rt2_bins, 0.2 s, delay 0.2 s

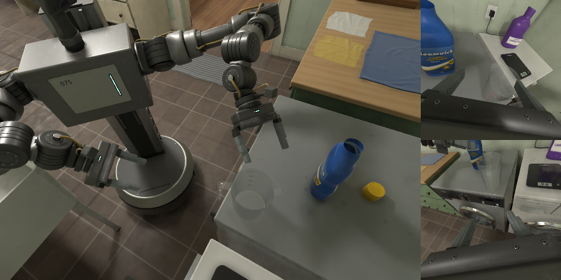R 501 115 163, 27 76 -59, 95 -31 2, 70. L 562 462 197, 87 6 -50, 16 -97 16, 110. Camera 834 267 721, -56 10 -82, 28 96 -7

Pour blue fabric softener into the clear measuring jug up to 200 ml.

0 135 144 124 126 130 126 93 125 161 129 130 120 107 1
